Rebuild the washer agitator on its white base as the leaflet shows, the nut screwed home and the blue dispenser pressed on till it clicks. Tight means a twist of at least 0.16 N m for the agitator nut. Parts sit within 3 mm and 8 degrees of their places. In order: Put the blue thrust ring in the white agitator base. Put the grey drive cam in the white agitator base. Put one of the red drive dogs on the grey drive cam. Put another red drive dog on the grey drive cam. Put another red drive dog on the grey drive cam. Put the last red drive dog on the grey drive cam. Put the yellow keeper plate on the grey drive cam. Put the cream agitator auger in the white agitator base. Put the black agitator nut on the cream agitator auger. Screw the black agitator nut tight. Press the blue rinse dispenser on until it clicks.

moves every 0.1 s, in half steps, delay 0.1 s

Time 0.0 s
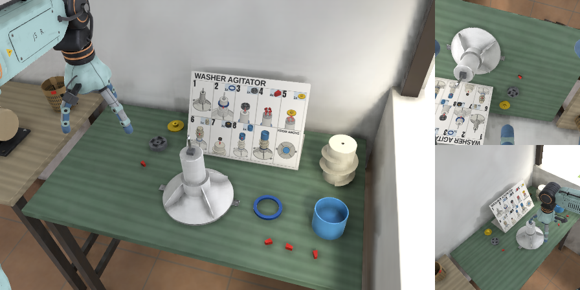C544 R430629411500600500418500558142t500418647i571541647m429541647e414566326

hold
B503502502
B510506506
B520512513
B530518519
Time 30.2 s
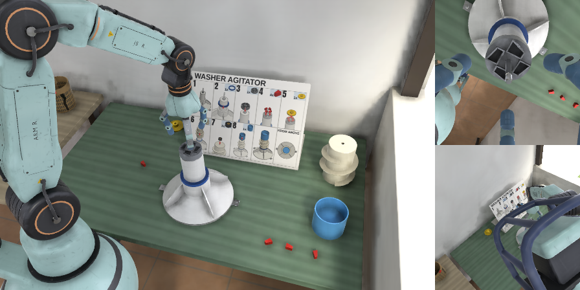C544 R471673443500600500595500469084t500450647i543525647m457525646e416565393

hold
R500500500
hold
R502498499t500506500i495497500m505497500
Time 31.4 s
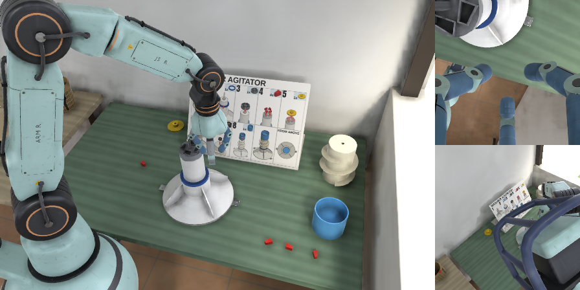C544 R492681423499600500587501450039t500473647i525514647m477513646e428568394

R561570458499518498500t500507498i491495497m506497498
R561570458501518497500t500503499i497498499m503498499
R562570459501518497500t500505498i494496497m507496497
R563568461499518498500t500497501i503502501m498501501
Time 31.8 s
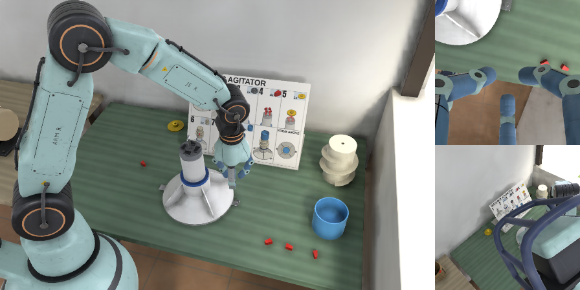C544 R505696413499600500579501439028t500478645i519511645m481511645e444575396

R566568459499516498500i503502502
R566568459499514498500
R566568459499514498500m498501501
R566566462501514497500
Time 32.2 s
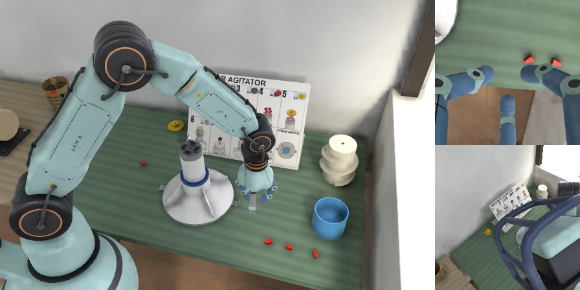C544 R520711404499600500571501430034t500475646i522513647m479512646e460587395

R567568461501514497500
R567566461499512498500
R564564463499512498500
R555556471501512497500
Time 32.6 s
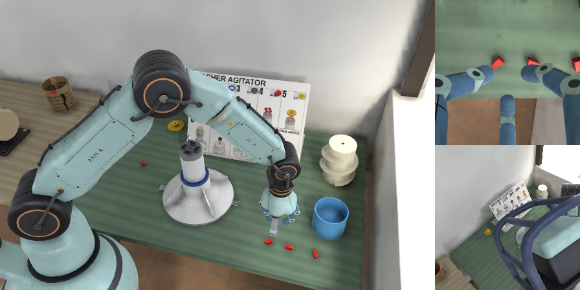C544 R534726395499600500564501423034t500475646i522513647m478512646e474601391

R540540477501510497500
R526526485499508498500
R514514492
R504504500
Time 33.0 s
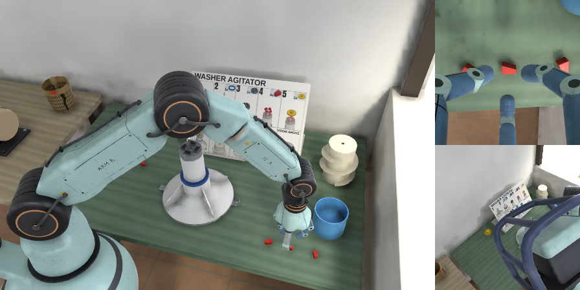C544 R541732391499600500559500420034t500475646i522513647m478512646e480608389

hold
hold
R496514489500498500500
R492530479500496500500
